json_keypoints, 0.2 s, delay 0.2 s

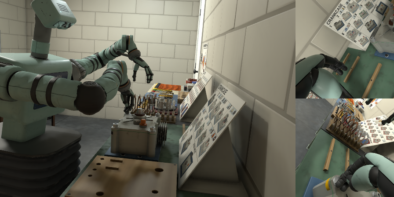R 365 167 980, 0 0 -100, 25 97 0, 0, tips 11 56 94, 16 31 99, 4 33 99. L 365 361 1093, 1 0 -100, -98 19 -1, 66, tips 13 0 105, 20 -79 106, 5 -78 105. Camera 741 -872 1241, -26 95 -18, 96 28 6
{"right": {"points": [365.1, 167.2, 1099.6, 362.9, 157.4, 979.6, 367.9, 176.8, 979.6], "thumb": [10.9, 56.3, 93.7], "index": [16.5, 31.2, 99.1], "middle": [4.2, 32.9, 99.0]}, "left": {"points": [364.1, 360.8, 1213.0, 322.5, 369.0, 1092.8, 406.9, 352.3, 1093.2], "thumb": [12.8, 0.0, 104.7], "index": [19.9, -78.8, 105.7], "middle": [5.1, -78.5, 105.1]}}

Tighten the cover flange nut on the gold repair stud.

{"right": {"points": [362.8, 170.1, 1106.4, 360.6, 160.3, 986.4, 365.6, 179.6, 986.4], "thumb": [14.4, 55.5, 94.7], "index": [16.6, 29.2, 97.6], "middle": [4.1, 34.4, 101.0]}, "left": {"points": [364.1, 362.1, 1212.5, 322.4, 370.2, 1092.3, 407.0, 353.5, 1092.7], "thumb": [13.0, 0.5, 104.8], "index": [19.9, -78.9, 105.7], "middle": [5.9, -78.6, 105.2]}}
